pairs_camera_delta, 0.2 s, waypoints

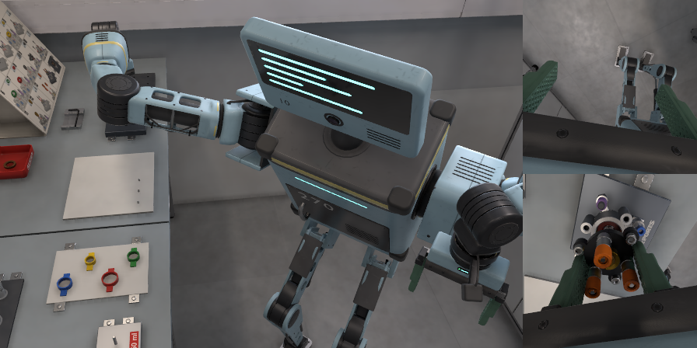R -437 -234 1511, -2 75 67, 77 -41 49, 49. L 318 214 839, -3 75 66, -85 -37 38, 110. Base. Camera 951, 3 -75 -66

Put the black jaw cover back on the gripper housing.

R: position x=-2 y=+0 z=+2 rotation rx=-0.1 ry=+0.1 rz=+0.8 grip=-9 | L: position x=+0 y=+1 z=+0 rotation rx=+0.0 ry=+0.0 rz=+0.0 | base forward=+0 left=+0 turn_left=+0.0
